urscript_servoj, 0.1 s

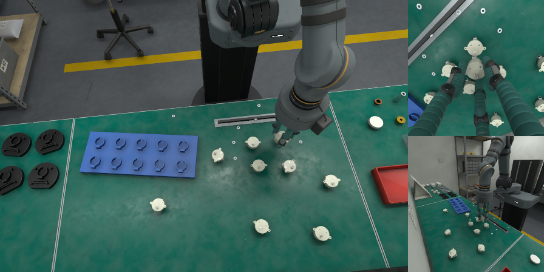R joints 1 -13 14 127 -11 45 -3, 488 56 888, 0 1 -100, -5 100 1, 33. Torso joints 696. Base. Camera 754 -163 1528, -42 0 -91, 10 99 -4
servoj([0.0182, -0.2235, 0.2450, 2.2229, -0.1905, 0.7796, -0.0590])
rq_move(189)
set_torso([0.696])
set_base([0.000, 0.000, 0.0000])

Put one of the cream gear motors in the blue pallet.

servoj([0.1223, -0.2084, 0.2324, 2.2422, -0.2081, 0.7761, -0.1976])
rq_move(202)
